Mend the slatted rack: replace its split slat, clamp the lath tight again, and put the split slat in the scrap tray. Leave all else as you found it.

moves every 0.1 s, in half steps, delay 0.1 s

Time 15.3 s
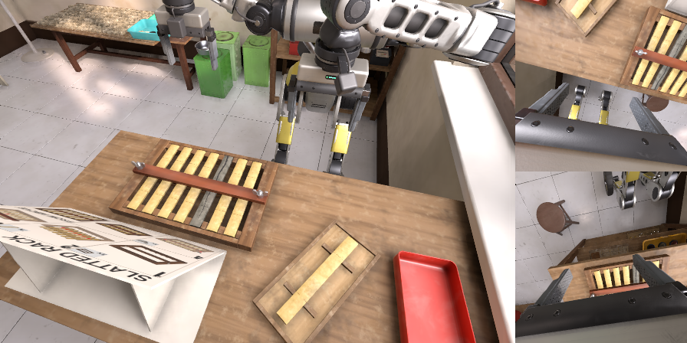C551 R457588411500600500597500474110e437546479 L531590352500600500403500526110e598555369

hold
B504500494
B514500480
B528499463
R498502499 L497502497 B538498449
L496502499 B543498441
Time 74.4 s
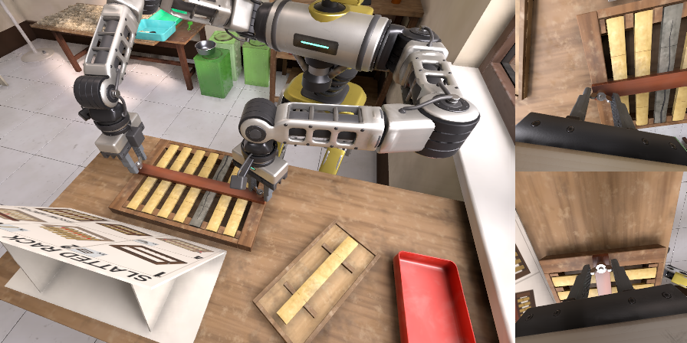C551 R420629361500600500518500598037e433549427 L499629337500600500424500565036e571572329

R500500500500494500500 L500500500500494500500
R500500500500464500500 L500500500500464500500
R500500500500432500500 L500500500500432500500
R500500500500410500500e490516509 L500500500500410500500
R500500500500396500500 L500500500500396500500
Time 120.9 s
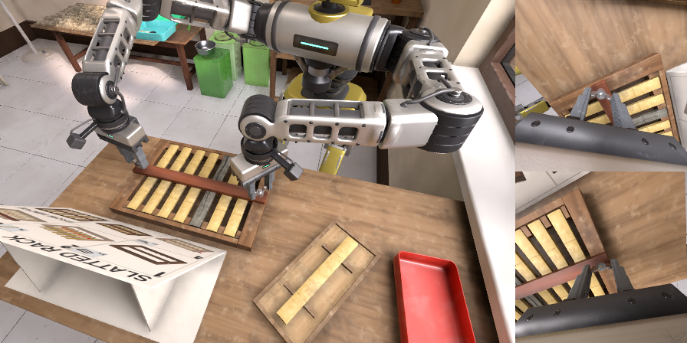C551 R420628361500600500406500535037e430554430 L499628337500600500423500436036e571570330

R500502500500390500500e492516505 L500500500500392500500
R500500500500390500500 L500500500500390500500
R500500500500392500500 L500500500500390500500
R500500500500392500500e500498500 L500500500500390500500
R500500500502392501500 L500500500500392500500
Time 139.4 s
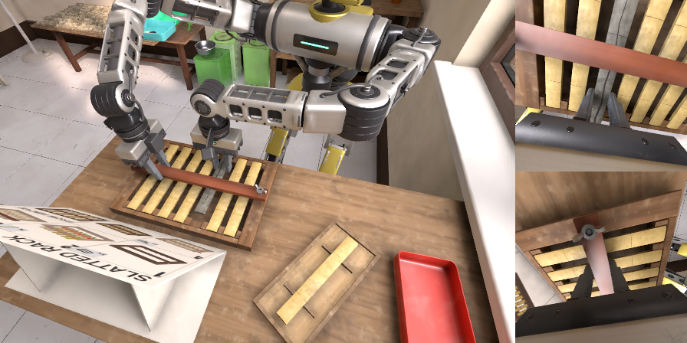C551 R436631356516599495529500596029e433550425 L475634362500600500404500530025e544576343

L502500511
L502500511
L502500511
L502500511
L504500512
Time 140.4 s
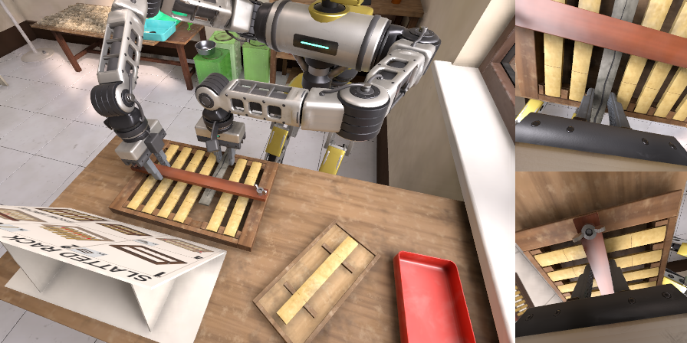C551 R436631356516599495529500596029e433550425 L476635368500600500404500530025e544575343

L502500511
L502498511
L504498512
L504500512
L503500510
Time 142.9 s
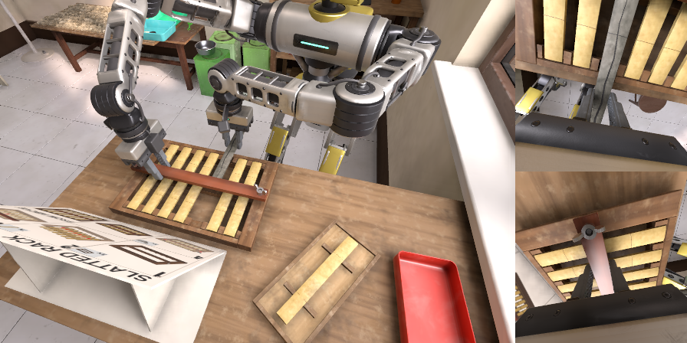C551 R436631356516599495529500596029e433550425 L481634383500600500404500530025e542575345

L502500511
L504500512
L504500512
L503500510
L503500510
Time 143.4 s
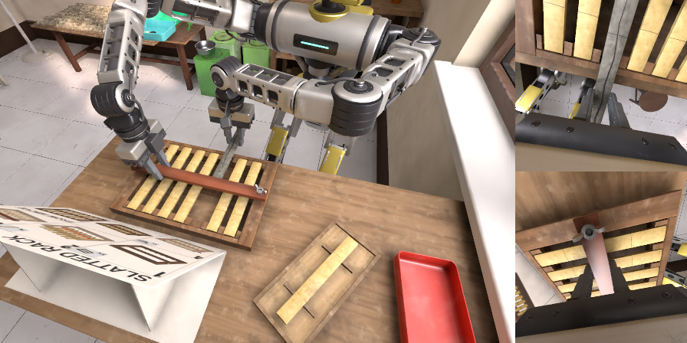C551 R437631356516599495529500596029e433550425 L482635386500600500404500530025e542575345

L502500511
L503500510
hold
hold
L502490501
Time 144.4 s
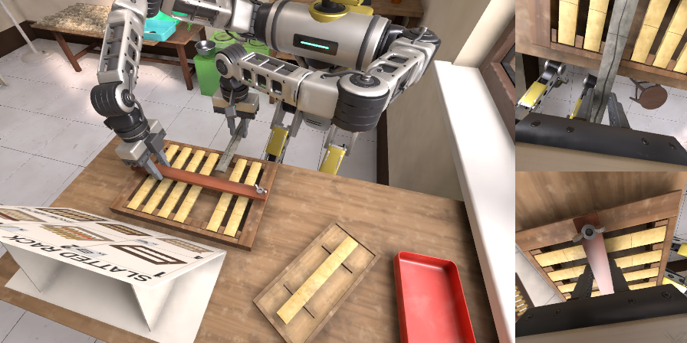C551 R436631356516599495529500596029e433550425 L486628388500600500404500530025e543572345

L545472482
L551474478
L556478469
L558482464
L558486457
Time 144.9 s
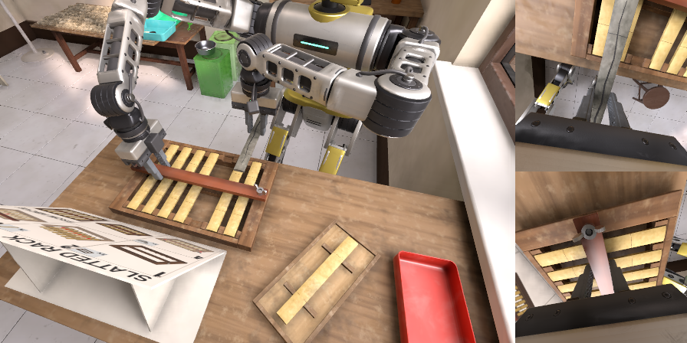C551 R436631356516599495529500596029e433550425 L499621381499600500404499530025e554568337

L558490451
L556494446
L551498442
L544502437
L537508433
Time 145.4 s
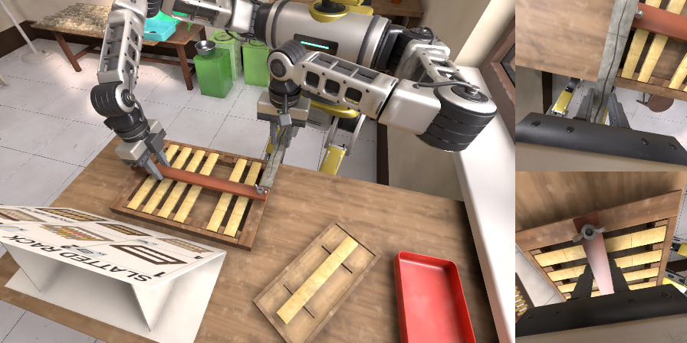C551 R436631356516599495529500596029e433550425 L514619367500600500404499530025e574568329

L528514434
L521520437
L512530443
L508538450
L502540460
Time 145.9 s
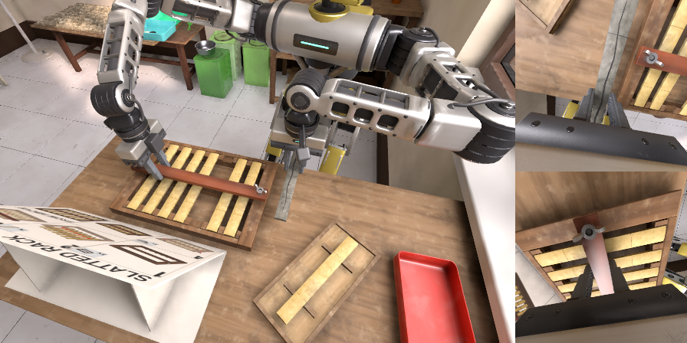C551 R437631356516599495529500596029e433550425 L521625349500600501405500530025e588573327

L499542472
L498542482
L500538489
L500532494
L499524497
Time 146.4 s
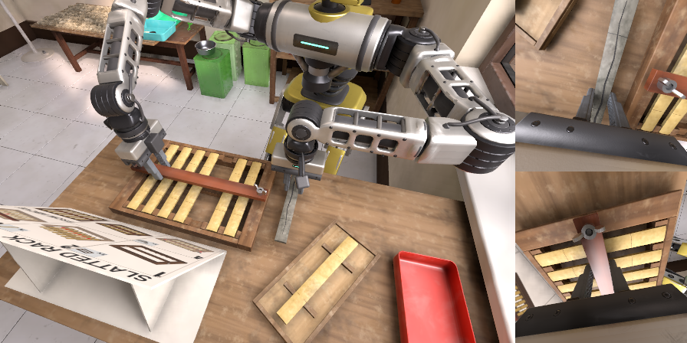C551 R436631356516599495529500596029e433550425 L521635344500600500404500530025e591579326

L500512500
L499504502
hold
hold
hold
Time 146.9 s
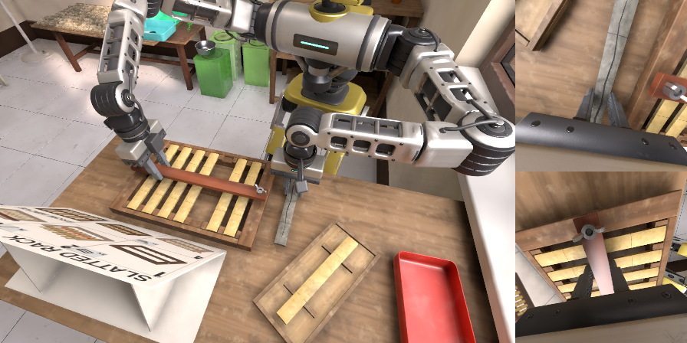C551 R436631356516599495529500596029e433550425 L520639343500600500404500530025e591580326

L500504500e500494500
L501508498
L501510498
L502510501
L502506501
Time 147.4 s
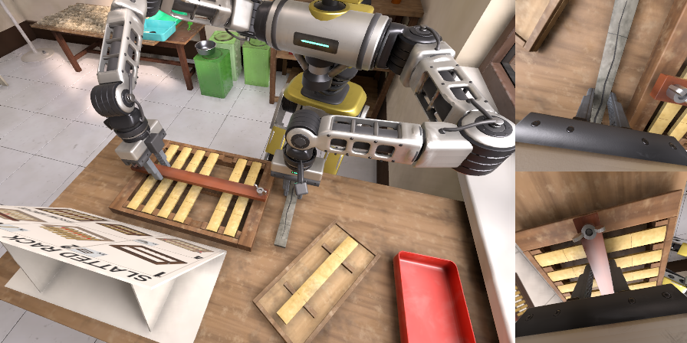C551 R436631356516599495529500596029e433550425 L521640343500600500404500530025e591580326

L500504500
L500504500
L500504500
L500504500
L500506500
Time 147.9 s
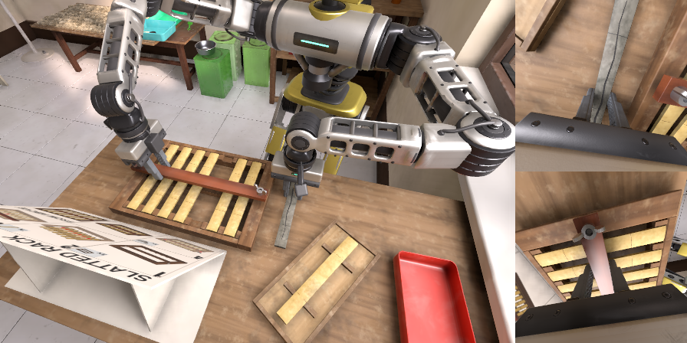C551 R437631356516599495529500596029e433550425 L521641343500600500404500530025e591581326

R500500500500500500500 L500500500
hold
hold
hold
hold
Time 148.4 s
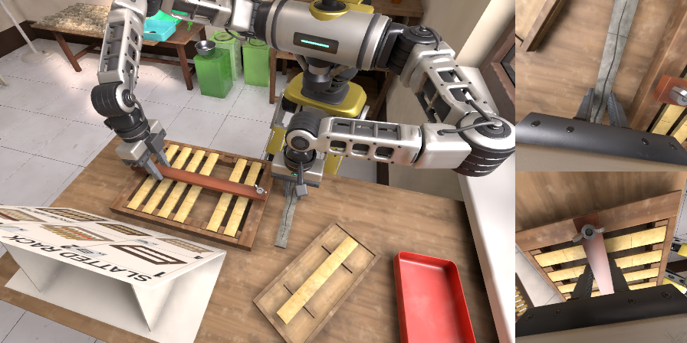C551 R436631356515599495529500596029e433549425 L521641343500600500404500530025e591581326

hold
L502500501500500500515
hold
L500500500
hold
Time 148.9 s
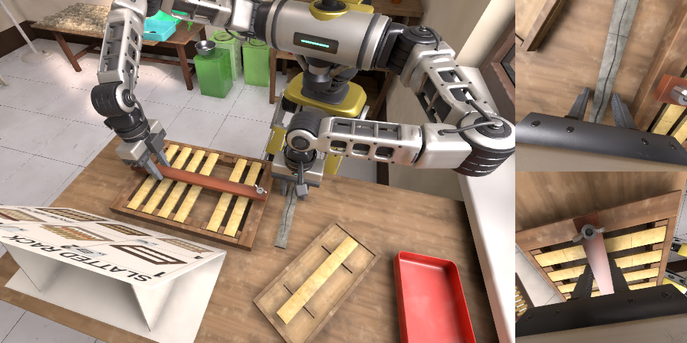C551 R436631356515599495529500596029e433549425 L521641343500600500404500530040e591581326

L500496500
L501488498
L502478494
L503470486
L506464477500502500500
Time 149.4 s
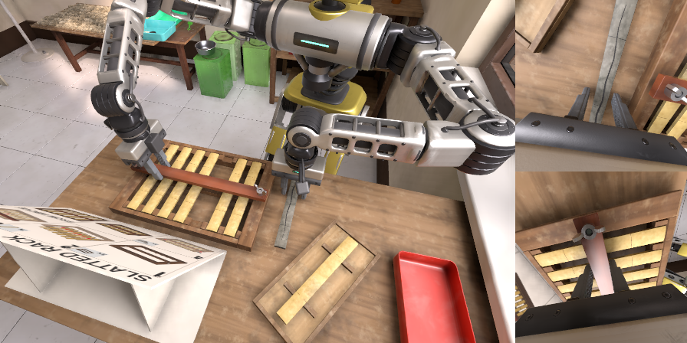C551 R436631356515599495529500596029e433549425 L521639343500600500405500530040e591580326

L510464467500510500500
L513466458500516500500
L517468449500518500500
L520472444500518500500
L522478440500518500500
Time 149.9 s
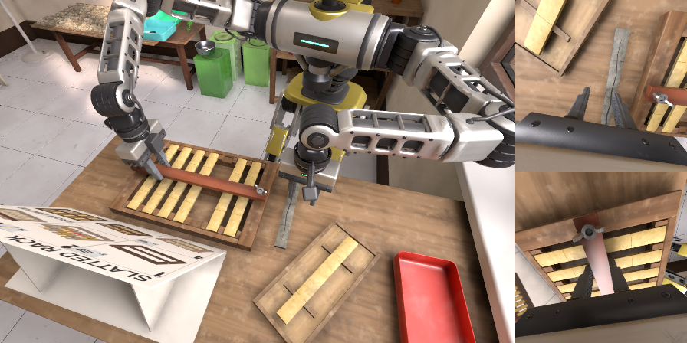C551 R436631356515599495529500596029e433549425 L524629333500600500408500539040e596575326

L521484435500520500500
L522488434500520500500
L522492434498518499500
L521498435498518499500
L521504437500518500500
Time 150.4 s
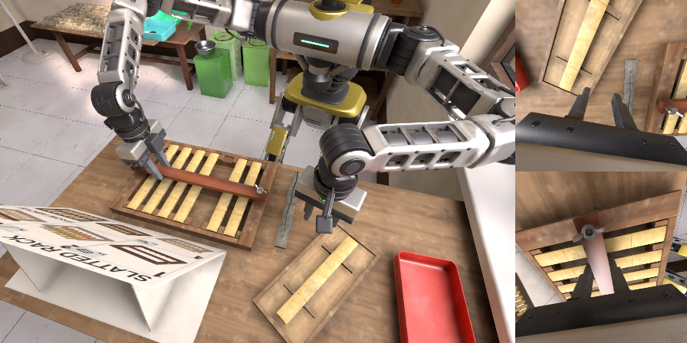C551 R436631356515599495529500596029e433549425 L531625313500600500418500557040e601574327

L521510442500518500500
L518516449498518499500
L513520458498520499500
L509522469500518500500
L504522482500512500500
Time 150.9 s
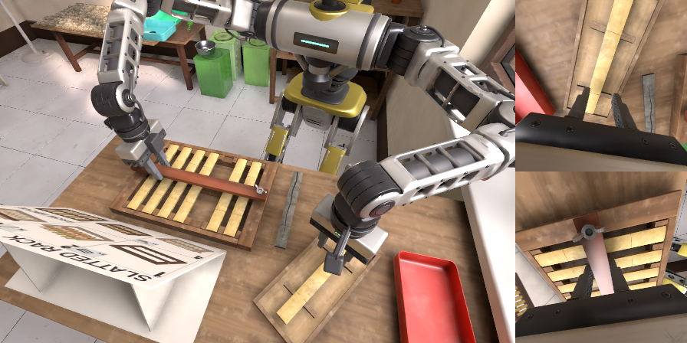C551 R436631356515599495529500596029e433549425 L535629299500600501429500571040e602576327

L501518492498508499500
hold
L500502500
hold
hold
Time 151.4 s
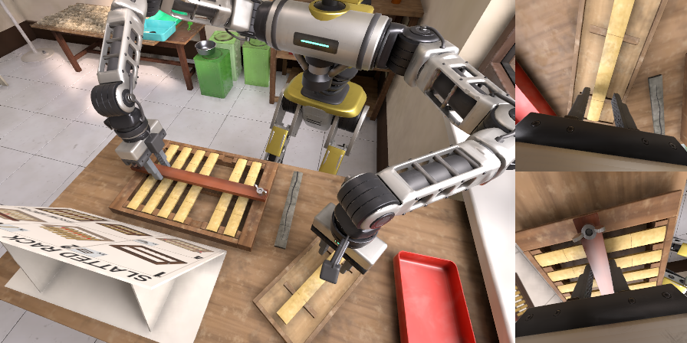C551 R436631356515599495529500596029e433549425 L536632297500600500433500574040e601577327

L500504500
L500508500
L499512497
L499514497
L501514498
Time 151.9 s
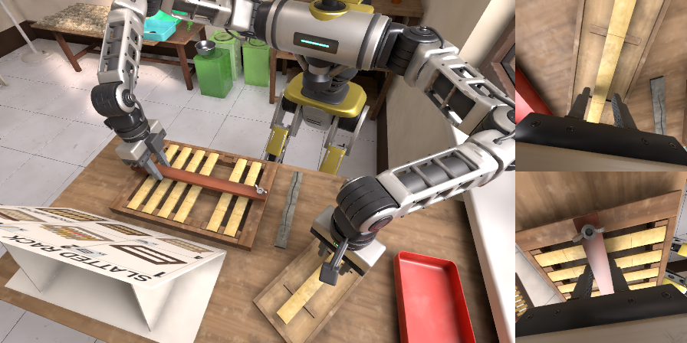C551 R436631356515599495529500596029e433549425 L535634297500600500433500574040e601578327

L501514498
L501514498
L500510500
L500504500
hold
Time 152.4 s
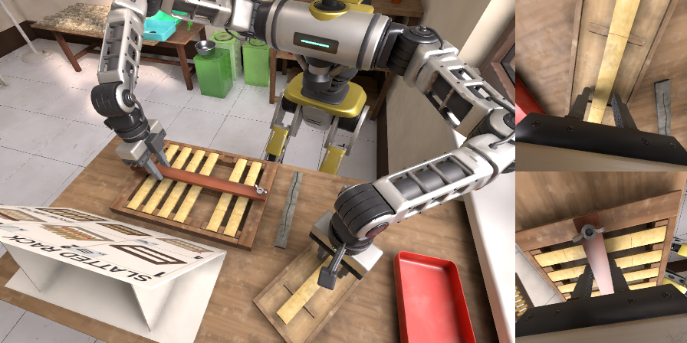C551 R436631356515599495529500596029e433549425 L536637297500600500433500574040e601580327

hold
L500500500502500501479
hold
hold
hold
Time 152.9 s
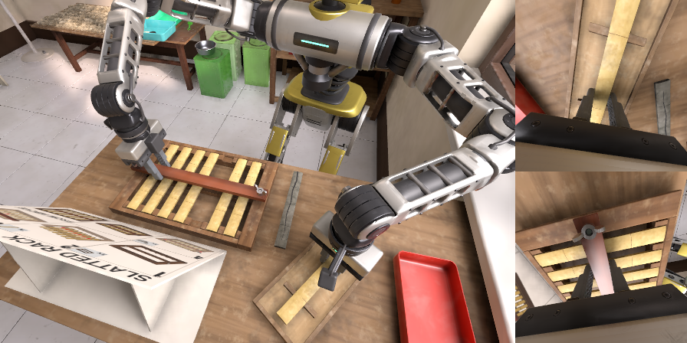C551 R436631356515599495529500596029e433549425 L536637297500600501433499574025e601580327

hold
L500500500500500500493
hold
L500500500500500500504
hold
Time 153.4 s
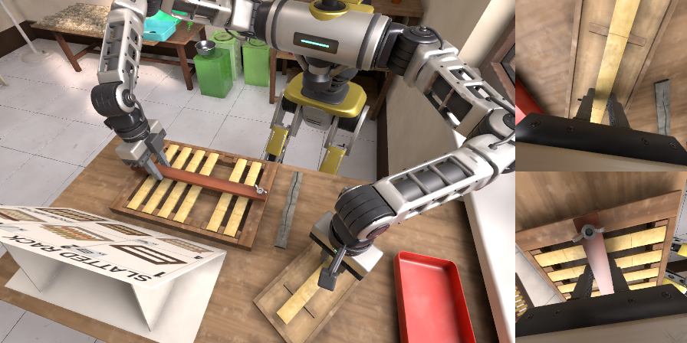C551 R436631356515599495529500596029e433549425 L536637297500600501433499574025e601580327

hold
hold
hold
L499488502
L499476504
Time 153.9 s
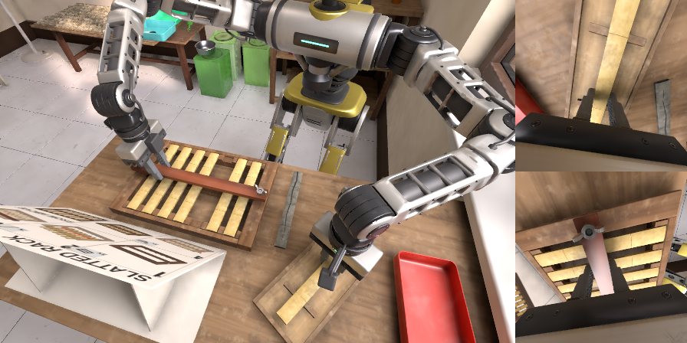C551 R436631356515599495529500596029e433549425 L536637297500600501433499574025e601580327

L498466510
L496460516
L495458526500494500500
L493458538500488500500
L490464550500488500500e506478502
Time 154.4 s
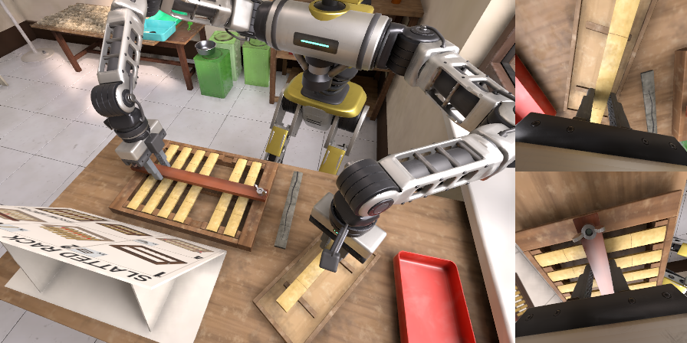C551 R436631356515599495529500596029e433549425 L535627302500600500430500572025e602576327

L485468558500486500500
L482472568500486500500
L477474575500486500500
L472480577502486501500
L467484579502486501500
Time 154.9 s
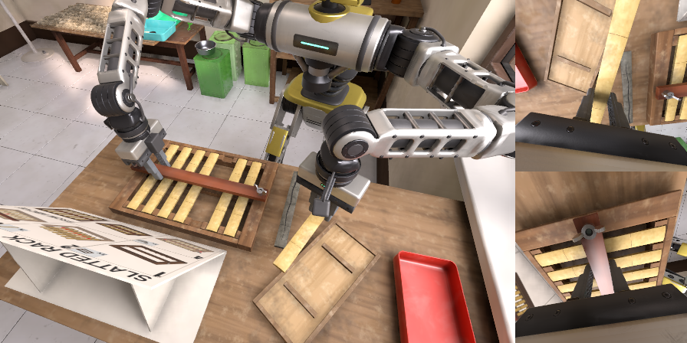C551 R437631356515599495529500596029e434550425 L530620317500600500422500563025e602571327

L467488579500486500500
L464488581500486500500
L461492584502486501500
L458494587502486501500
L452498585500486500500
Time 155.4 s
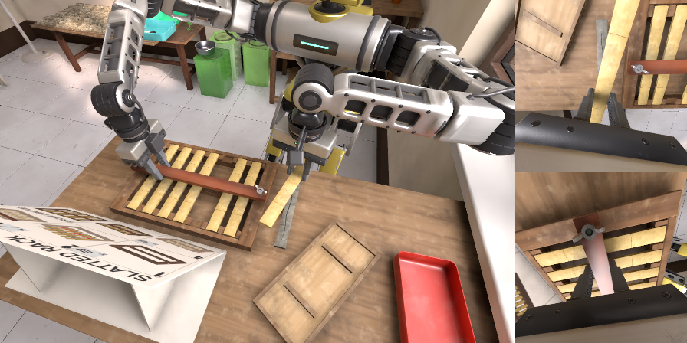C551 R436631356515599495529500596029e434550425 L520616342500600500414500551025e591569327

L448500583500486500500
L447502581502486501500
L447502576502486501500
L446506572500486500500e423488523
L445512569500486500500
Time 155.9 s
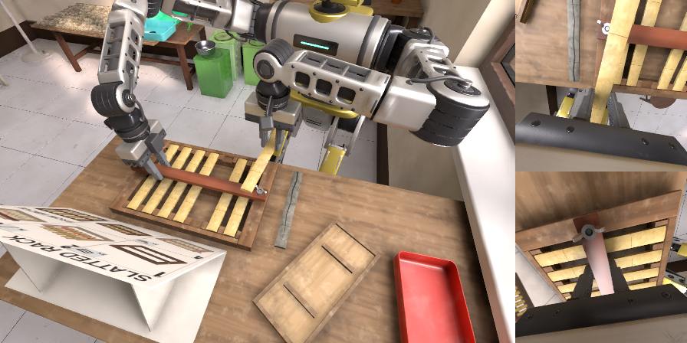C551 R437631356515599495529500596029e434550425 L505616365500600500408500539025e571566330

L448518566500488500500
L450522563499488502500
L452522555501492503500
L454524549
L458528540
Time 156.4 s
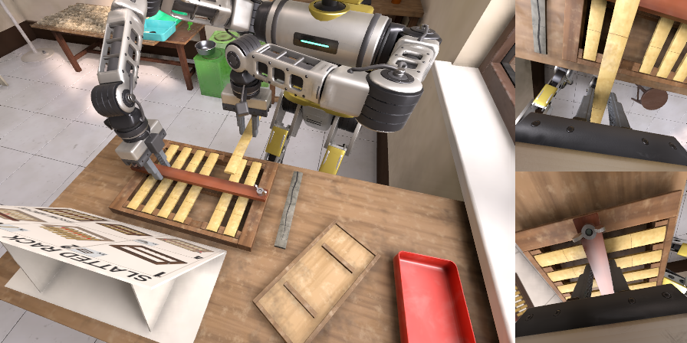C551 R436631356515599495529500596029e433550425 L491622382500600500404500529025e552567339

L462532533
L473536522
L480538514
L487534506
L494526500
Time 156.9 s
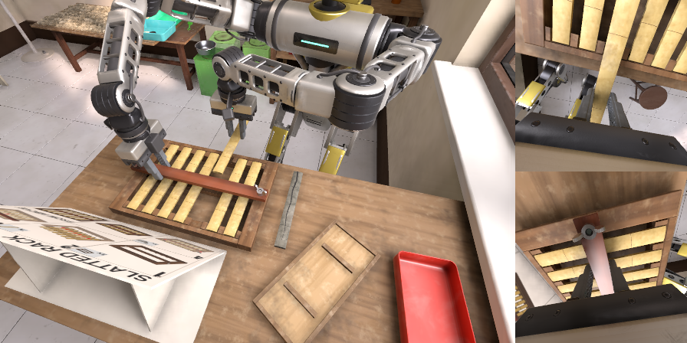C551 R436631356515599495529500596029e433550425 L483631389500600501404500529025e542572346

L498514499
hold
L500500500
hold
hold
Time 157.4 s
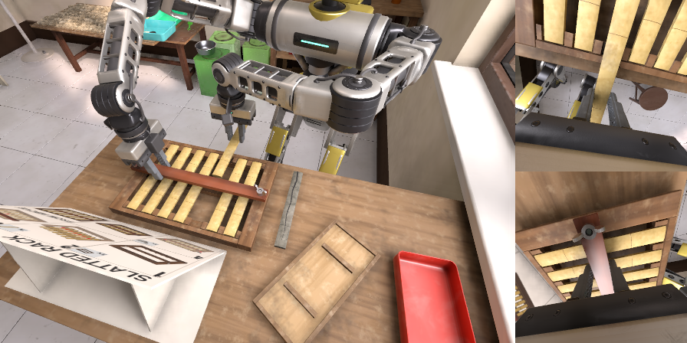C551 R436631356515599495529500596029e433550425 L483634389500600501404499529025e541574346

L499502497
L498504493498498499500
L498502489
L498500489
L498500489
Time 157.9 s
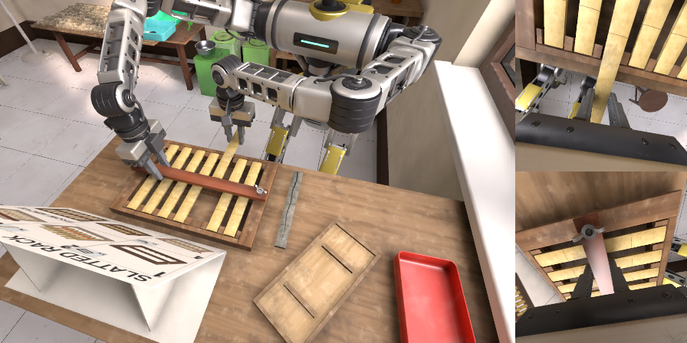C551 R436631356515599495529500596029e433550425 L482635387500600500404500529025e541574346

L498500489
L496500488
L495500490
L497500490
L498500489
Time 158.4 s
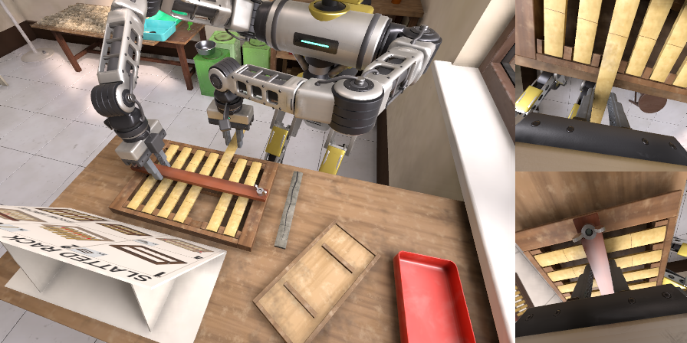C551 R436631356515599495529500596029e433550425 L481635384500600500404500529025e542574345

L498500489
L497500490
L497500490
L498500489
L498500489
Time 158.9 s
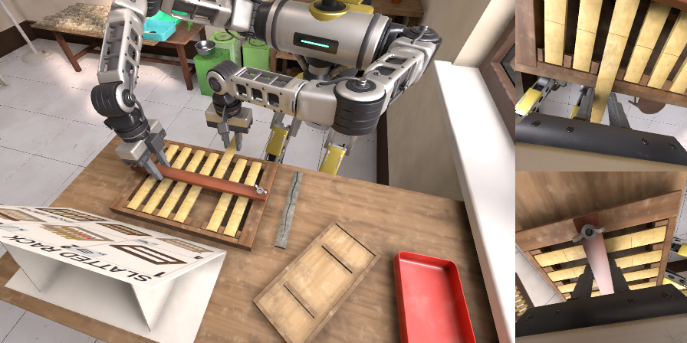C551 R436631356515599495529500596029e433550425 L481635381500600500404500529025e543574345

L497500490
L497500490
L497500490
L496498488
L496498488
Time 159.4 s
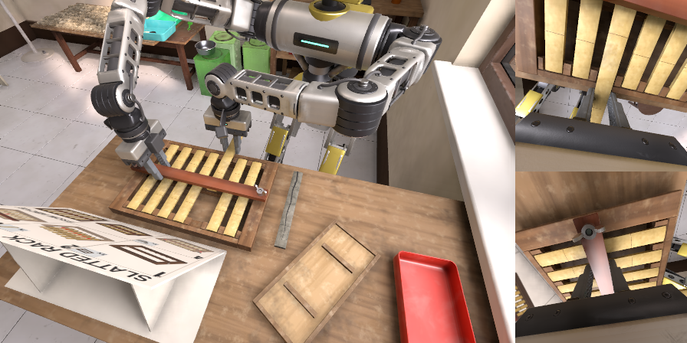C551 R436631356515599495529500596029e433550425 L480635378500600500404500529025e543574344

R500500500500500500500 L501500503
hold
hold
hold
hold
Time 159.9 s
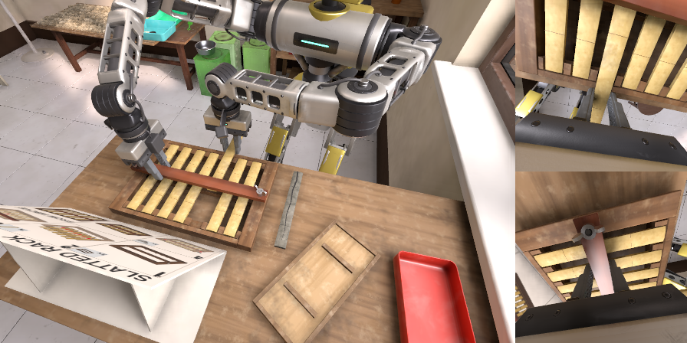C551 R436632356515599495529500596029e434549425 L480635378500600500404500529025e543574344

hold
hold
R500496500 L500498500502500501500
R500494500499500497500 L498496499
L498498495
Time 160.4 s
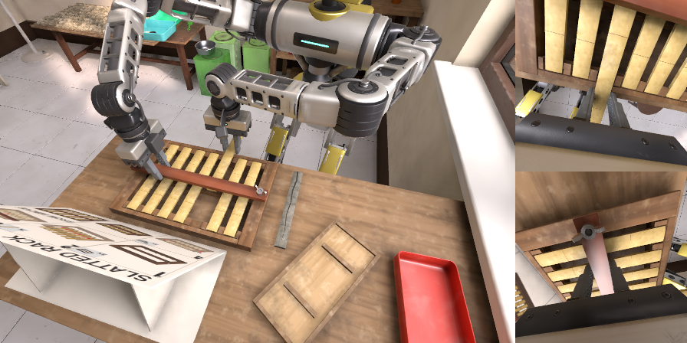C551 R436631356515599495529500596029e434549425 L480635378500600500404500529025e543574344

L497500490501500498500
L498500489
L497500490
L495498490
L495500490
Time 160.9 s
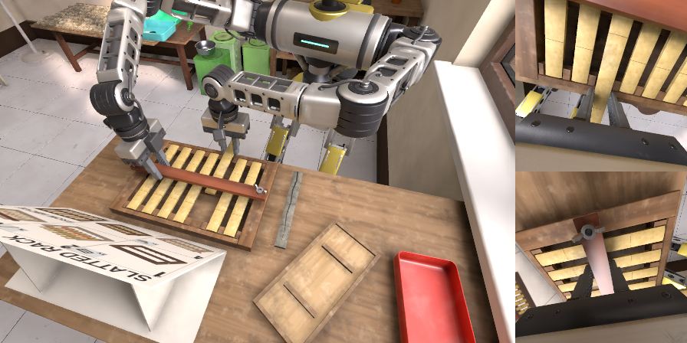C551 R436631356516599495529500596029e433549426 L479634376501600501404500529025e544574344

L497500490
L498500489
L496500488
L496500488
L497500490
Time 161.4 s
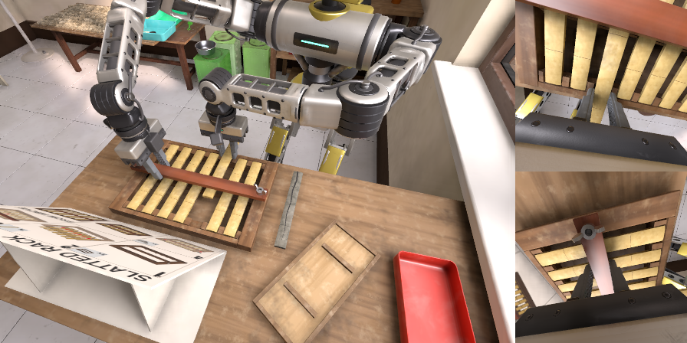C551 R436631356516599495529500596029e433549426 L478634373500600501404500529025e544574344

L498500489
L498500489
L497500490
L497498490
L497498490
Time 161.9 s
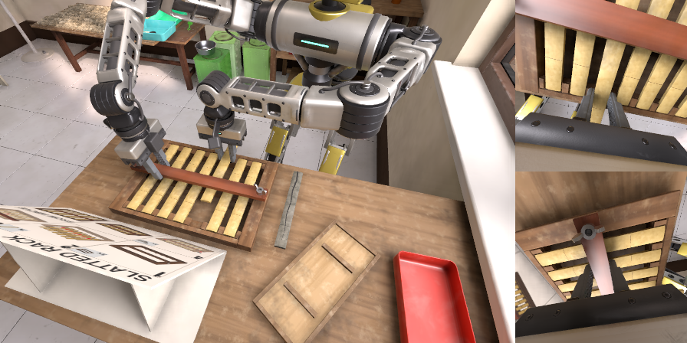C551 R436631356516599495529500596029e433549426 L477634370501600501404500529025e544575344

L496498488
L496500488
L497500490
L497500490
L497500490
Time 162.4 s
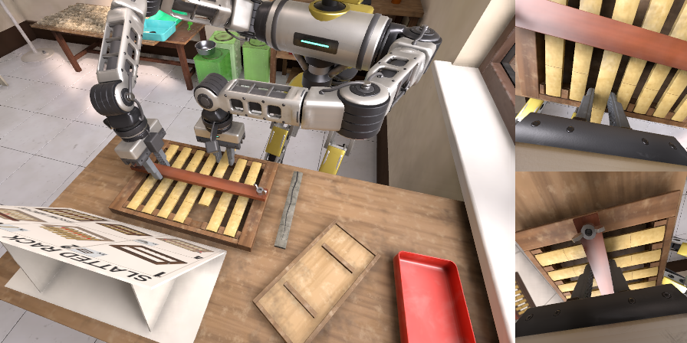C551 R436631356516599495529500596029e433549426 L476634367501600501404500529025e544575343

L497500490
L495500490
L496500488
L496500488
L498500489
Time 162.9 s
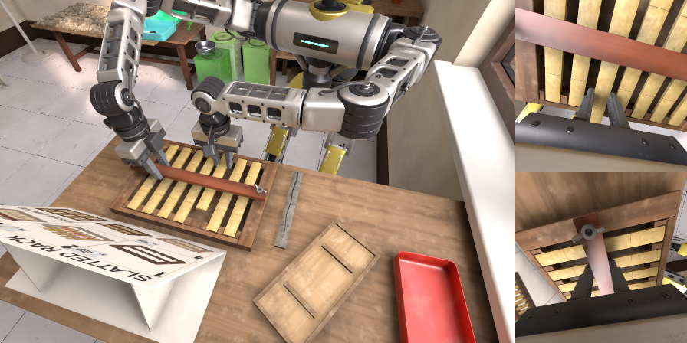C551 R436631356516599495529500596029e433549426 L475634364501600501404500529025e544575344

L497500490
L497500490
L497500490
L497500490
L497500490
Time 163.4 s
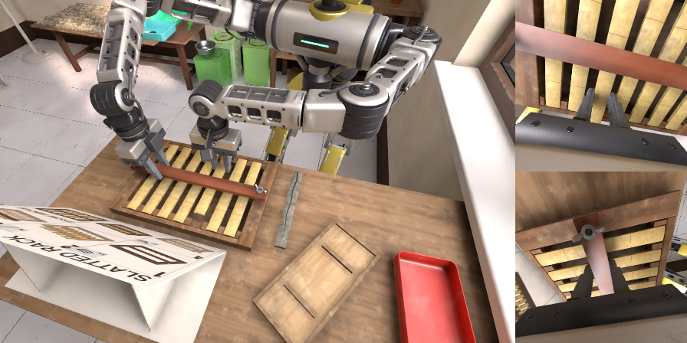C551 R436631356516599495529500596029e433549426 L474634361501600501404500529025e544575344

L497500490
L498500489
L498500489
L496500488
L496500488
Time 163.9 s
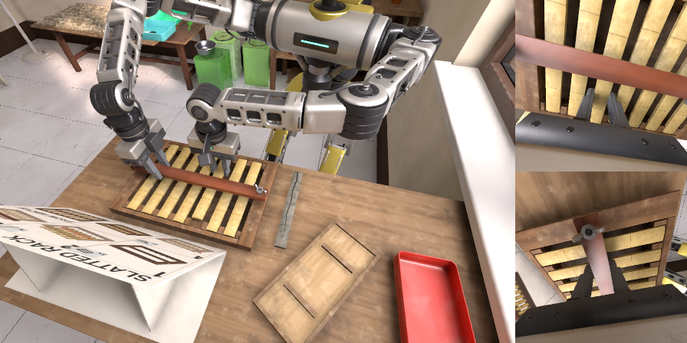C551 R436631356516599495529500596029e433549426 L473634358501600501404500529025e544575344

L497500490
L497500490
L496498488
L497498490
hold
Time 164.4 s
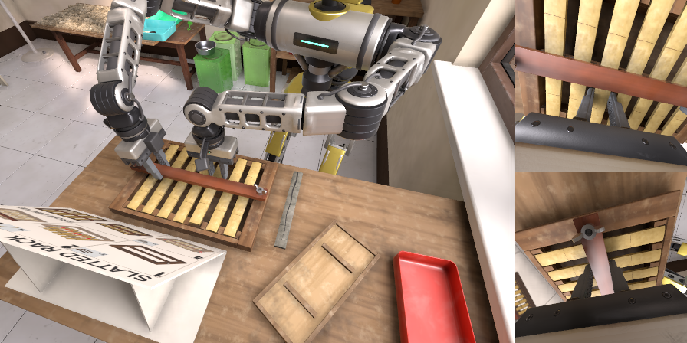C551 R436631356516599495529500596029e433549426 L472634355501600501404500529025e543575344

hold
hold
L500502500
L501502498499500502500
L501504498
